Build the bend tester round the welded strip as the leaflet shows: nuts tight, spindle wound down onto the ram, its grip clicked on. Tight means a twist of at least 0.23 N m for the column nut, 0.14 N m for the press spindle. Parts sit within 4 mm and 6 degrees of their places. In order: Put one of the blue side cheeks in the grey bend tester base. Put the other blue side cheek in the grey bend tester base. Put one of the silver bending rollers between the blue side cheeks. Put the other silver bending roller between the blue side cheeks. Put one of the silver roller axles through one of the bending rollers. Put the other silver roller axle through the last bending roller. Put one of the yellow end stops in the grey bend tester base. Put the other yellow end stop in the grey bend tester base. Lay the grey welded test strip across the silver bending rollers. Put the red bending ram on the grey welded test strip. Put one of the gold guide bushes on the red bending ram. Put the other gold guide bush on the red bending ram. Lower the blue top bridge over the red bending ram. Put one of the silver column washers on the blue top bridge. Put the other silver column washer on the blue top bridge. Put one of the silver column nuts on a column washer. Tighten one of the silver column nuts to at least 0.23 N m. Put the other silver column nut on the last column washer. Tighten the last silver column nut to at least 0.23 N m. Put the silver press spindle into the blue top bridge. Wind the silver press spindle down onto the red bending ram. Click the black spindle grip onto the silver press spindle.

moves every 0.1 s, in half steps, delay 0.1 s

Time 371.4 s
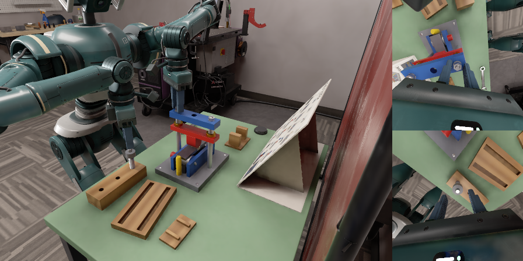C529 R446597406501600501539500408050e396549352 L481581433500600502441499581027e507513501

hold
L500500500500498500500
hold
hold
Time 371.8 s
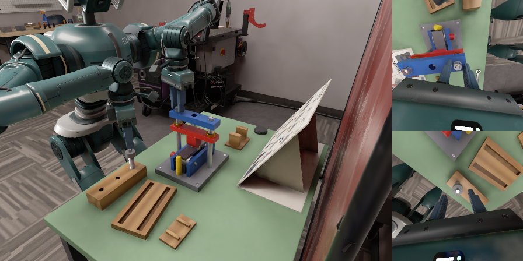C529 R446597406501600501539500408050e396549352 L481581433500600502436499577027e507513501

L500500500500500500473
hold
hold
L500500500
hold
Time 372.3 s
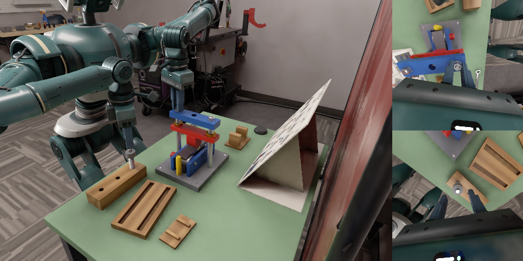C529 R446597406501600501539500408050e396549352 L481581433500600502436499577016e507513501

hold
L500500500500512500500
L500500500500534500500
L500500500500560500500
L500500500500582500500
